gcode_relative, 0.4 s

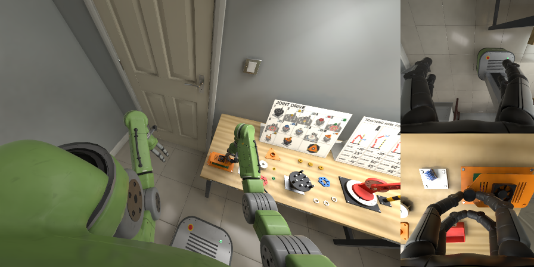R 539 -28 61, 0 0 -100, -6 100 0, 19, tips 19 -13 149, 18 22 149, -18 5 139, -18 -6 140. L 355 393 166, 0 0 -100, 0 -100 0, 126, tips 18 74 147, 18 -74 147, -18 -74 147, -18 74 147. Base. Camera 103 26 798, 58 22 -78, 35 -94 0

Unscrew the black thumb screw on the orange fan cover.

T1 G91 G1 X-1.2 Y4.5 Z0.0 A0.1 B0.1 C15.7 S4.1
